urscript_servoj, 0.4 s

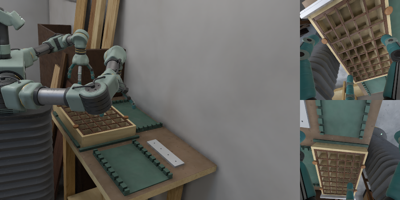R joints 100 43 -76 107 -129 137 28, 457 -217 235, 0 0 -100, -97 23 0, 142, tips 0 -98 136, 84 49 136, -85 49 136. L joints 102 49 -76 121 -120 133 42, 395 223 234, 1 0 -100, 96 27 1, 140, tips 0 78 147, 68 -39 147, -67 -38 146. Torso joints 373. Base. Camera 127 -1247 715, 42 83 -37, 91 -41 11
servoj([1.7366, 0.7558, -1.3297, 1.8713, -2.2498, 2.3896, 0.4946]) # right
rq_move(0) # right
set_thumb([0.000, -0.098, 0.136]) # right
set_index([0.084, 0.049, 0.136]) # right
set_middle([-0.085, 0.049, 0.136]) # right
servoj([1.7772, 0.8567, -1.3331, 2.1167, -2.1016, 2.3127, 0.7398]) # left
rq_move(4) # left
set_thumb([0.000, 0.078, 0.147]) # left
set_index([0.068, -0.039, 0.147]) # left
set_middle([-0.067, -0.038, 0.146]) # left
set_torso([0.373])
set_base([0.000, 0.000, 0.0000])

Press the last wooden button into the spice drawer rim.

servoj([1.7410, 0.7575, -1.3319, 1.8677, -2.2525, 2.3893, 0.4936]) # right
rq_move(3) # left
set_thumb([0.000, 0.078, 0.146]) # left
set_index([0.067, -0.039, 0.147]) # left
set_middle([-0.068, -0.039, 0.147]) # left
set_base([0.000, 0.000, -0.0003])
